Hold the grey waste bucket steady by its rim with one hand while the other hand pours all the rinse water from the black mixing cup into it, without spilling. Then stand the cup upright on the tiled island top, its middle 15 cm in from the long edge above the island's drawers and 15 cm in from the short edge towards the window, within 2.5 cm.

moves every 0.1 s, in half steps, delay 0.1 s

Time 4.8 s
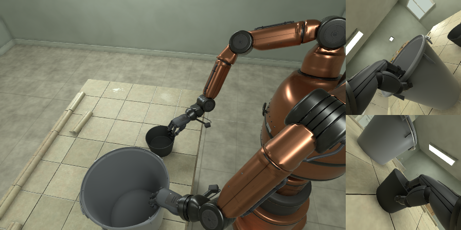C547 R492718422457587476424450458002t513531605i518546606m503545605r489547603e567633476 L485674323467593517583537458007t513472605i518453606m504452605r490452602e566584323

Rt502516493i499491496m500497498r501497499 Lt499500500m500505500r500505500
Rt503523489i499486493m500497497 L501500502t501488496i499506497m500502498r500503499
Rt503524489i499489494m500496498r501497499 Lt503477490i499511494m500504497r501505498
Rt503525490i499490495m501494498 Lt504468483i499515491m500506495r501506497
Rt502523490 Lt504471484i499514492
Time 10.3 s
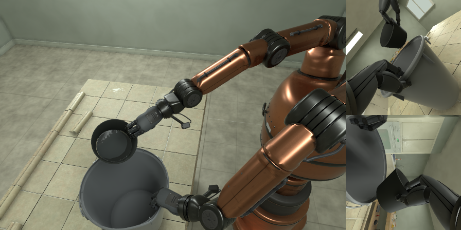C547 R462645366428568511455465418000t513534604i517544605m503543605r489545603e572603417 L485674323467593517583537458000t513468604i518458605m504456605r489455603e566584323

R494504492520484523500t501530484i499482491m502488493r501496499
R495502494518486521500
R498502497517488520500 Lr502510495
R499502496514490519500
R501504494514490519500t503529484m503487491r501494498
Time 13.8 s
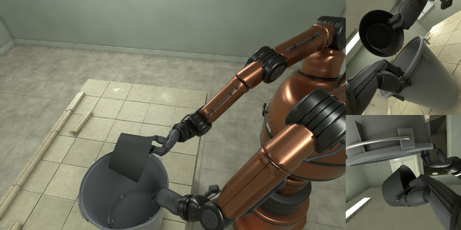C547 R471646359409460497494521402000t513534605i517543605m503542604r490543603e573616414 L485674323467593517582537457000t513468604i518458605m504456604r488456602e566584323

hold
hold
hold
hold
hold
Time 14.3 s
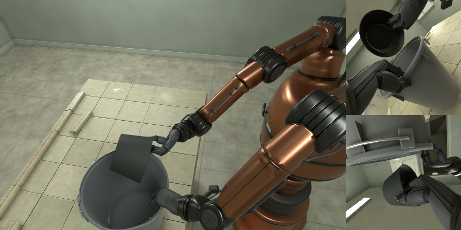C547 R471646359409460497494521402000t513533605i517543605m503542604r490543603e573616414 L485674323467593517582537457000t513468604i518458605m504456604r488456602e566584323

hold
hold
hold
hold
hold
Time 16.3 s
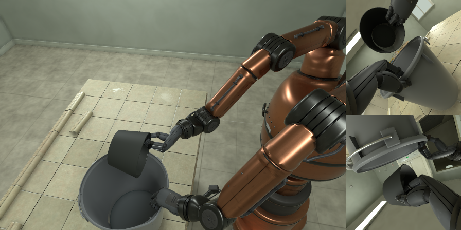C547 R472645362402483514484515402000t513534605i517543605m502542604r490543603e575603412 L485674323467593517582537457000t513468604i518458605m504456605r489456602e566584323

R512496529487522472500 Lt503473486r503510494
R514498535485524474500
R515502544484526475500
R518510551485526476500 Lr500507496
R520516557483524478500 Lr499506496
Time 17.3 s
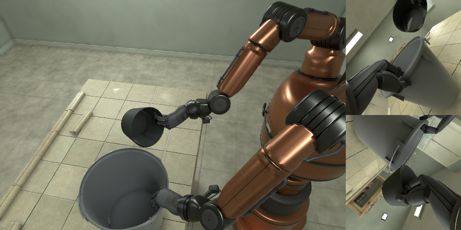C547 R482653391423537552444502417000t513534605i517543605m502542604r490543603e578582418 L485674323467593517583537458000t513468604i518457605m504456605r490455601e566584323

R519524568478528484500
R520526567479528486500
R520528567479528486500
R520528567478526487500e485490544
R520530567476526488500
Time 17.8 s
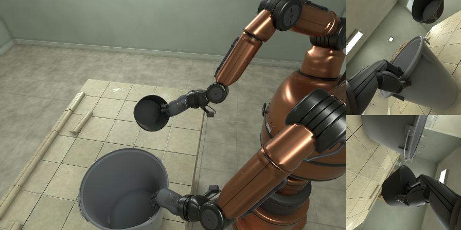C547 R488661410446558560424496435000t513534605i517544605m502542604r490543603e576577426 L485674323467593517583537458000t513468604i518457605m504456605r490455601e566584323

R521530569474528489500
R523532570473528490500
R521530569474526492500
R519528568475526494500
R520530570474526495500
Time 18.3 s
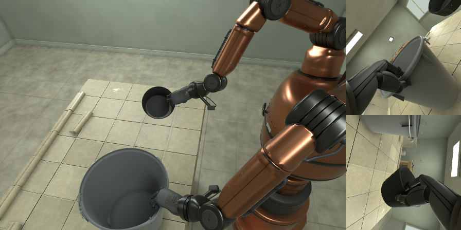C547 R494671429467577554410491458000t513534604i517544605m502542604r490543603e572576439 L485674323467593517583537458000t513468604i518457605m504456605r490455601e566584323

R523530570472526496500
R523532570472526496500
R521534572473526498500 Lt504473487i498516492
R522538573472524499500t500529484r499499499e493518578
R523542575470524500500e496524585
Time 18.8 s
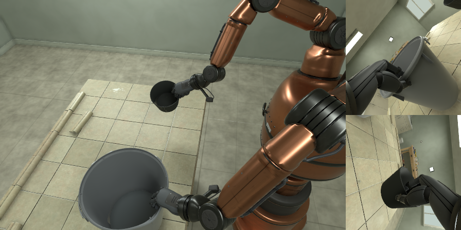C547 R500681448482591538402487485000t513534604i517544605m502542604r490543603e570577456 L485674323467593517583537458000t513468604i518457605m504456605r490455601e566584323

R524546579472524503500e498532584 Lt503473487i497515493
R527552580475524504500e501538582
R527558580477522502500r500500501e504546579
R527564580482520503500e506556575
R523570570485518504500e505564566
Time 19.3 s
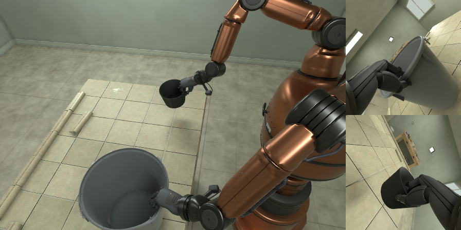C547 R507696469487597519402484511000t512534604i517544605m502542604r488544603e569586479 L485674323467593517583537458000t513468604i519458605m504456605r490455601e566584323

R517576560487514502500r500498499e505570554
R513568540492506503500e505564536
R512554523e503550520
R506538511e499538508
R504532505e498532504
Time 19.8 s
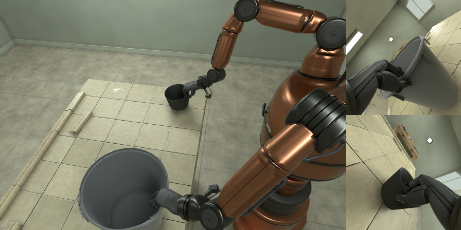C547 R511714481486598512403484520000t512534604i517544605m502542604r488543603e571603491 L485674323467593517583537458000t513468604i520457605m504456605r490455601e566584323

R501522502e498524501
R501514502e499514498
R503508500e499508498
Re500502500
hold
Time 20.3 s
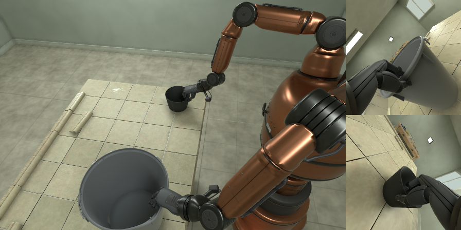C547 R511718481486598512403483520000t512534604i517544605m502542603r488543603e570608492 L485674323467593517583537458000t513468604i520457605m504456605r490455601e566584323

Li497515491m500507496r501506497
R500498500498500501500
hold
Lt504473486i499517491r501505497
Rt499529485i499482491
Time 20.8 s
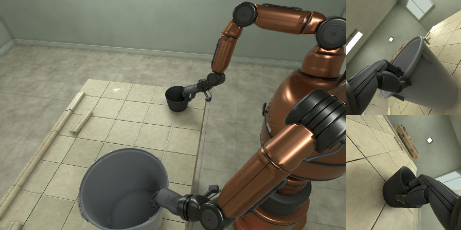C547 R511718481485598512404483520000t512534604i517544605m502542603r488543603e571609492 L485674323467593517583537458000t513468604i517457605m504456605r490455601e566584323

hold
hold
Rt499529484i498484492m502489494r501499500 Lt504474487r500504498
hold
Rt500528485i498485493m502490494 Lt504475488
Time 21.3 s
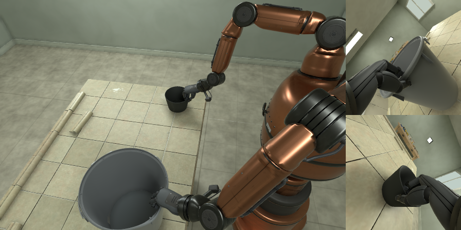C547 R511718481485598512404483520000t512533605i518544605m503542604r488543603e571609492 L485674323467593517583537458000t513467604i517457605m504456605r490454601e566584323

Rt499514494i499493497m500495497r500499500 Lt502487495i500508496m500504498r501502499
Rt500499500i501500500m500500499r499500500 Lt500501500i500499500m500499500r501500500
Rt500497500i501502500m500502500r499503500 Lt500502500i500498500m500498500r500498500
Rt500496500i501504500m500504500r500503499 Lt500504500i500496500m500496500r500496500
Rt499490499i501513500m499513500r500512500 Lt500510500i500487500m500488500r500488500
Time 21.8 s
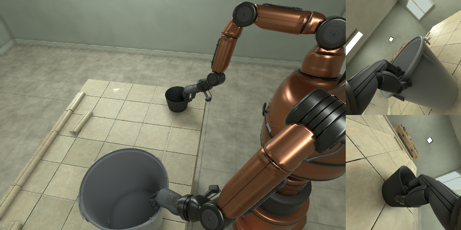C547 R511718481485598512404483520001t513531605i519545606m503544604r488544603e571609492 L485674323467593517583537458003t513471604i517455605m504454605r490453601e566584323

Rt500478499i500524499m500519501r500524499 Lt500524499i500479500m500478500r500477501
Rt500470500i499532500m500529502r499530500 Lt500532499i500468500m500474501r500470501
Rt500475500m501523502r501523500 Lt500524499m499475500r499478501
Rm501519501r502515499 Lt500512500i500484500r499487500
Rm501509499r502508499 Lr499495499
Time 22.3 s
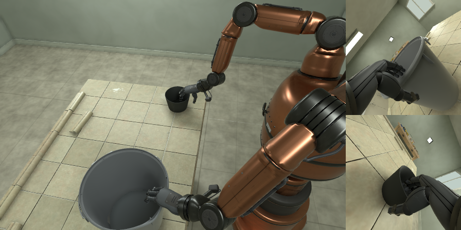C547 R511718481485598512404483520063t512501605i518579606m502574606r488575603e571609492 L485674323467593517583537458065t513501604i517423605m504424606r490422603e566584323

Rm501505499
hold
R502490499502500499500 L502490499
R504476499 L503474498
R509454498502500499500 L509450498
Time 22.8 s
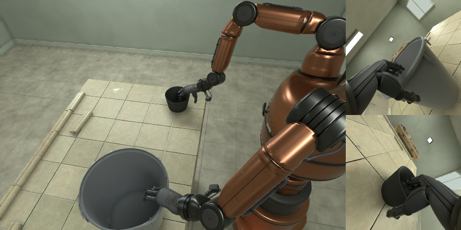C547 R511717481486598512403483520071t512497604i518580606m504581605r490581602e570608492 L485672323467593517583537458070t513502605i517419605m503419605r489419602e566584323

R513428498 L513428498
R522414496 L520416493
R534416492 L529412486
R549426489 L545424477
R565442487 L559444469
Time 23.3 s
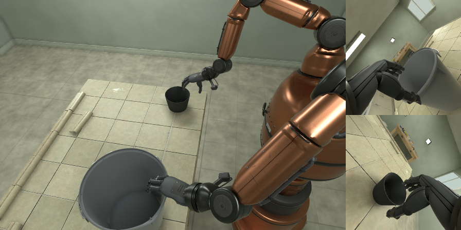C547 R518697480486598513403483520071t512497604i518580605m504581605r490581602e574589492 L491652321466593517583538458070t513502605i517419605m503419605r489419602e574569325

R563460488 L556464471
R546476491e517476510 L542480479
R526490495e510490507 L523492488
Re504498502 L508498497
hold
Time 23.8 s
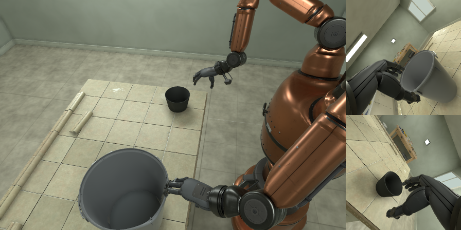C547 R530689477486598513403483520071t512497604i518580605m504581605r490581602e580578494 L502645315467593517583537458070t513502605i517419605m503419605r489419602e583560325

L500498500
hold
hold
hold
hold
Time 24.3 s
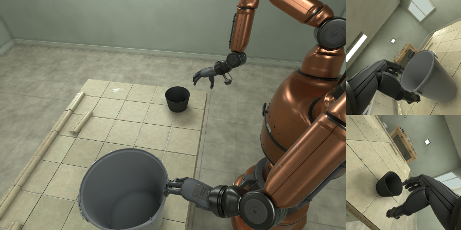C547 R530689477486598513403484520071t512497604i518580605m504581605r490581602e580578494 L502645315467593517583537458070t513502605i517419605m503419605r489419602e583560325

hold
hold
hold
hold
hold
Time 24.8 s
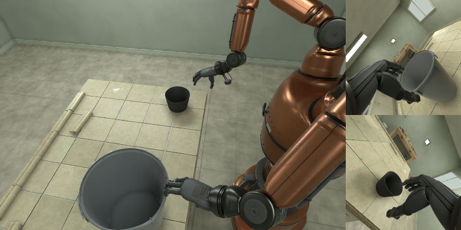C547 R530689477486598513403484520071t512497604i518580605m504581605r490581602e580578494 L502645315467593517583537458070t513502605i517419605m503419605r489419602e583560325

hold
hold
hold
hold
hold
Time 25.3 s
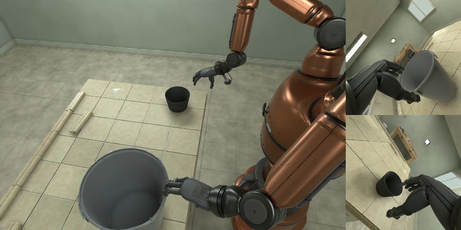C547 R530689477486598513403484520071t512497604i518580605m504581605r490581602e580578494 L502645315467593517583537458070t513502605i517419605m503419605r489419602e583560325

done
